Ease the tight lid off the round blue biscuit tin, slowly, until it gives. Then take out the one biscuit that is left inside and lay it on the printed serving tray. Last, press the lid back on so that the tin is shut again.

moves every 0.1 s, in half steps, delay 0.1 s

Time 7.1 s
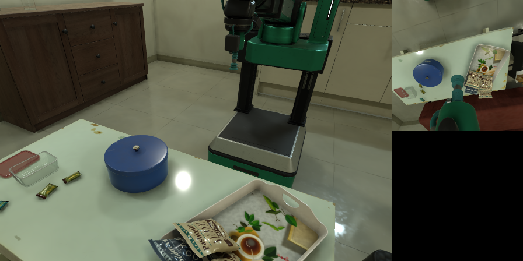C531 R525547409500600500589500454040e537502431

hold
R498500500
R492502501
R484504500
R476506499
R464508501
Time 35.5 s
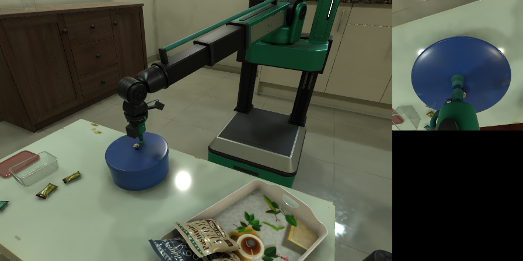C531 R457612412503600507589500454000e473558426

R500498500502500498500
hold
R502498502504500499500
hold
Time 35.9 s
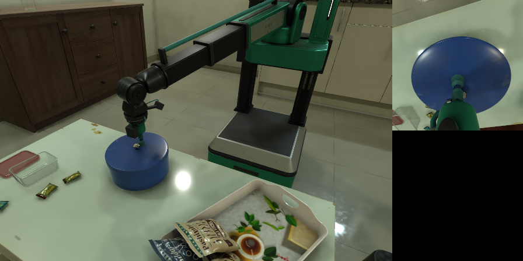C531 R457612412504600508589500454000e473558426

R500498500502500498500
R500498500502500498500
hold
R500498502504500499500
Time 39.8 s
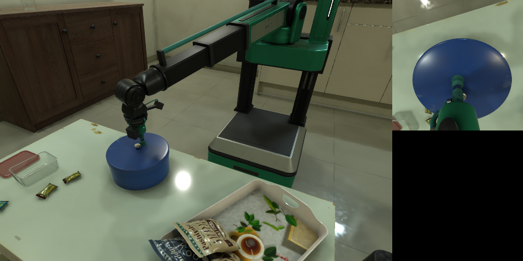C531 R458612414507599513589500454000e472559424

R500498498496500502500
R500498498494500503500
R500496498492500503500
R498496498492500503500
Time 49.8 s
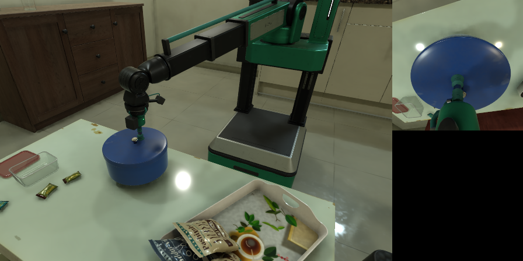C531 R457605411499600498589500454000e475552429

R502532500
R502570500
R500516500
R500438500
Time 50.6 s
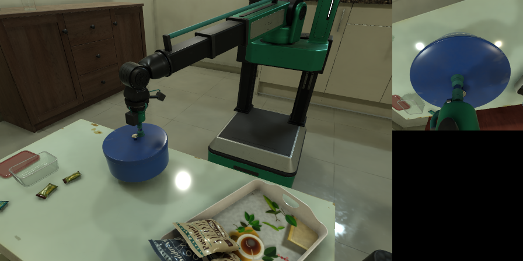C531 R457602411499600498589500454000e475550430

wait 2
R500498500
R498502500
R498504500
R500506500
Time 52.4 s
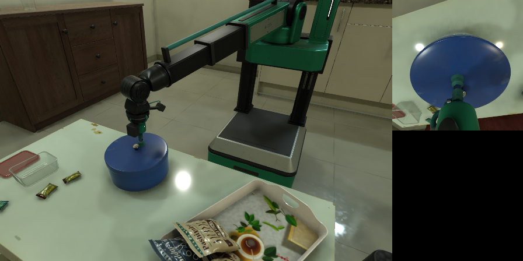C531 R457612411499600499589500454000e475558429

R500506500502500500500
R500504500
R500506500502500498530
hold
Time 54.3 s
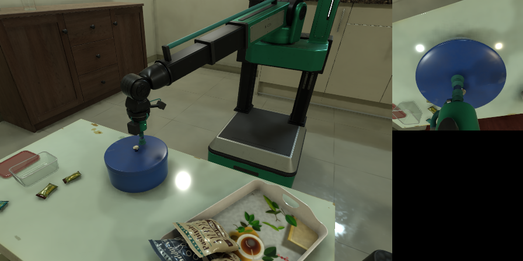C531 R458610413500600500589500454040e475557430

R508490517
R509492521
R511496521
R511502521
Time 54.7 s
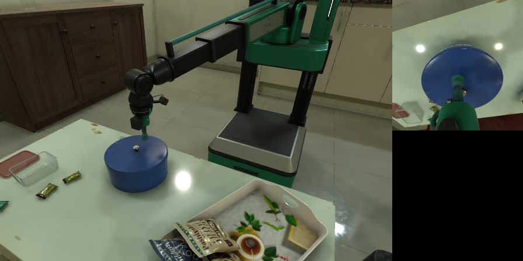C531 R459608417500600500589500454040e477555433

R511506521
R508510517
R508512515
R506514513
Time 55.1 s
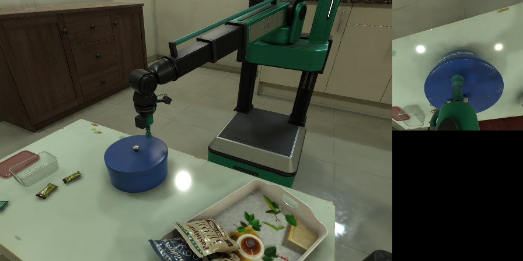C531 R462610421500600500589500454040e479556437

R505516509500500500460
R503518508
R502516504
R502512502
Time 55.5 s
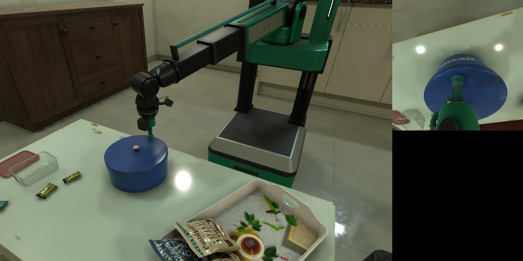C531 R462613423500600500589500454040e480559440

R502508502
R500506500
R500506500
hold
R500506500
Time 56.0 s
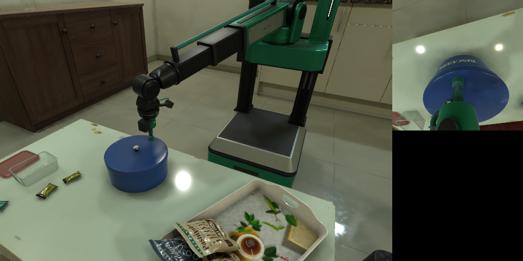C531 R463615423500600499589500454000e481560440

hold
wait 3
R500504500502500500500
hold
hold
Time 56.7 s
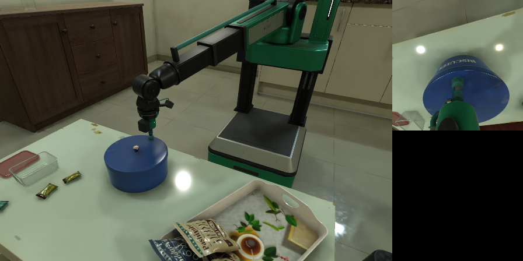C531 R463615423500600500589500454000e481561440

hold
R500502500
R500502500502500500500
hold
R500500500502500498500
R500500500504500498500
R500498500
hold
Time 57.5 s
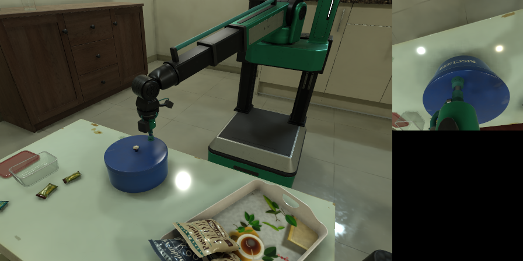C531 R463615423501600502589500454000e480561439

R500498500502500500500
R500496500504500498500
hold
R500496500
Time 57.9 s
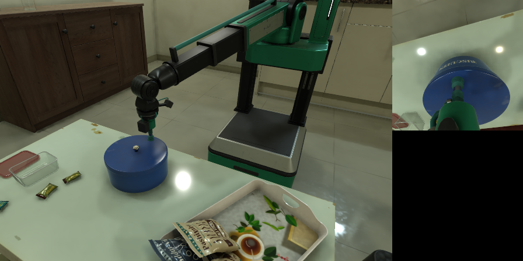C531 R463614423502600503589500454000e480560438

R500496500504500499500
hold
R500496502504500498500
R500496502
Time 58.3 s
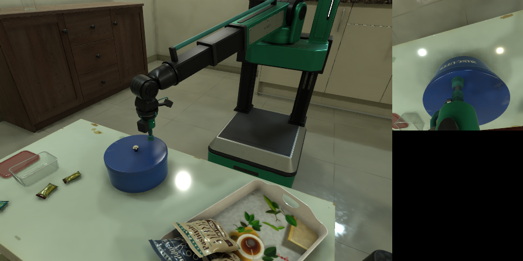C531 R463614423502600504589500454000e480560438

R500496500504500498500
R500496500
R500496500
R500496502504500499500
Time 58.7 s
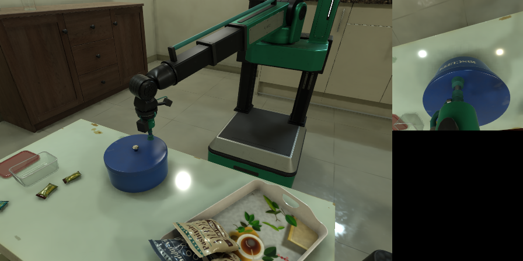C531 R463613423503600506589500454000e479560437

R502494502
R502496500504500498500
R500496500
R500496500504500498500
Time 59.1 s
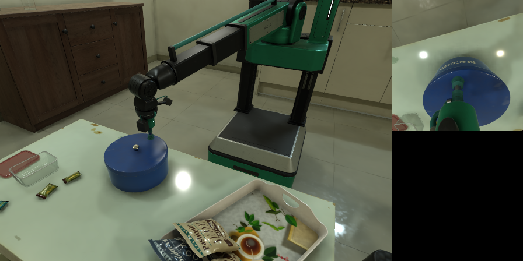C531 R463613423504600508589500454000e479559436

R500496502
R500496502
R500496500504500498500
R500496500
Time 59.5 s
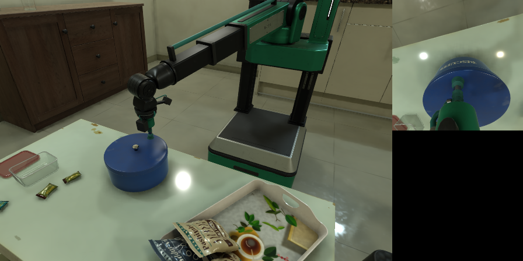C531 R463612423505599509589500454000e478559435

R500496500
R500496502502500500500
R500496502504500499500
R500496502504500498500
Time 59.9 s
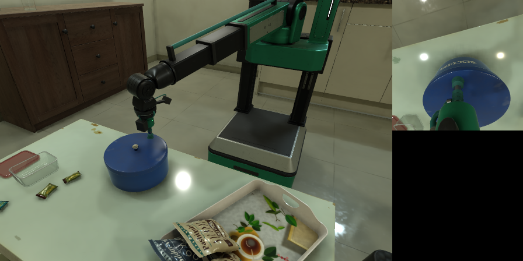C531 R463612423505599511589500454000e478558435

hold
hold
R500498500502500500500
R500496500
hold
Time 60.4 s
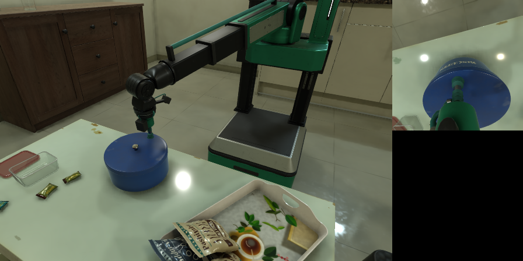C531 R463612423506599512589500454000e478558434

R500496500502500498500
hold
R500498502502500500500
hold
R500498500502500500500
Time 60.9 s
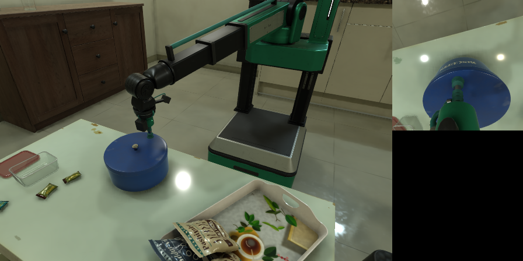C531 R463611423507599513589500454000e477558434

hold
hold
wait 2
R500500502500500500500
R500500502498500500500
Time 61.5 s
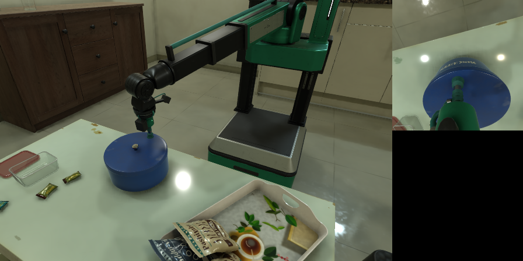C531 R463611423507599513589500454000e477558433

R502502500498500500500
R502502500496500502500
R500504500494500503500
R498504500494500503500
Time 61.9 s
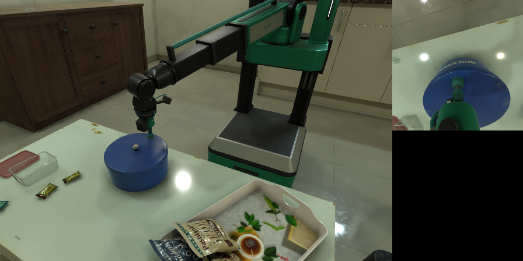C531 R463612423505599511589500454000e478558435

R500504500492500503500
R500504500493500505500
R500504500493500505500
R500504500492500503500
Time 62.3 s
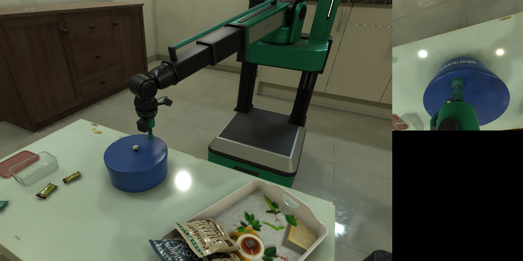C531 R463614423503600506589500454000e479559437

R500502500494500503500
R500500500494500503500
R500502500494500503500
hold
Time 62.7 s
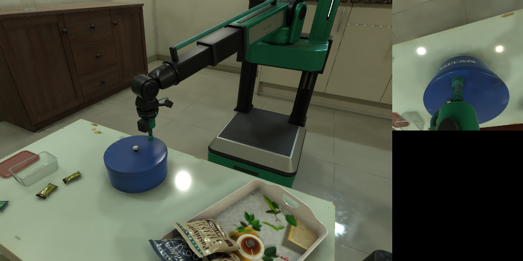C531 R463614423501600501589500454000e480560439

hold
R502506500
R502508500
R502512500
R502516500
R502518500
R502520502
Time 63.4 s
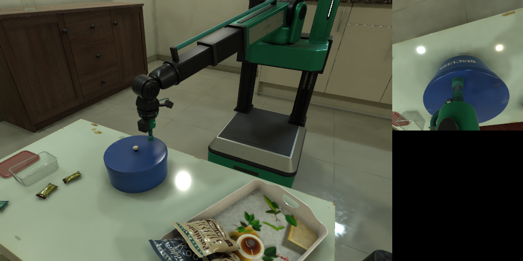C531 R463615423500600500589500454000e480561439

R500520502
hold
hold
hold
R500516502500498500500
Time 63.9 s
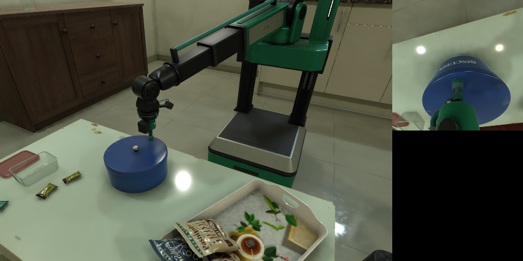C531 R463616423500600500589500454000e480561439

R498514502500496500500
R498514502500492500500
R496514502500492500500
R495514505500492500500
R494514503500492500500
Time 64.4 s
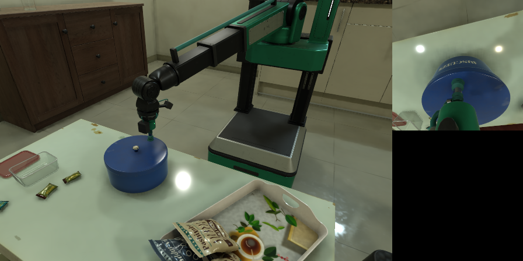C531 R462616423500600500590500457000e480562439

R494514503500492500500
hold
R496514502500496500500
R496512501500496500500
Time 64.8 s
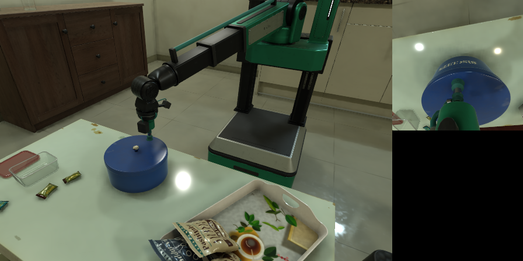C531 R462616424500600500592500461000e479562440

R498512500500498500500
R500512500500502500500
R502512500500506500500
R504512498500508500500
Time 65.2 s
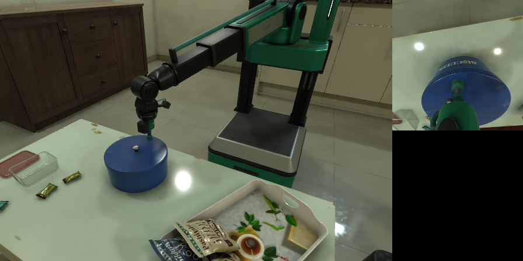C531 R461616424500600500592500462000e479562440

R506512497500508500500
R506512497500508500500
R506512497500508500500
R506510497500508500500
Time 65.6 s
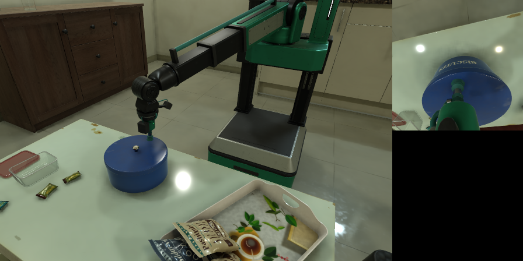C531 R462616423500600500590500457000e480562440

R506510497500508500500
R506510497500508500500
R504508498
R502504498
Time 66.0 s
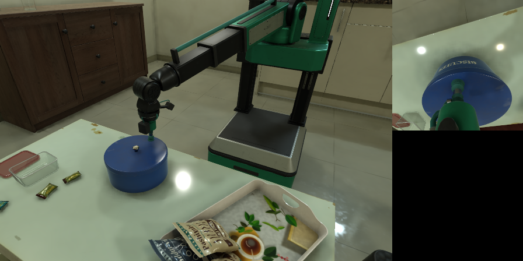C531 R463616423500600500588500452000e481562439

R502502498
R502498500
R502496500
R500492500
R500492500
R500492502
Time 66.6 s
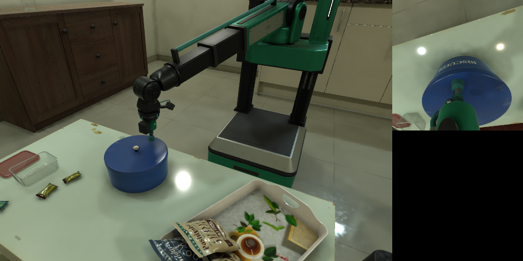C531 R463616423500600501588500452000e481561439

R500492502498498500500
R500492502
R500494500
R500494500
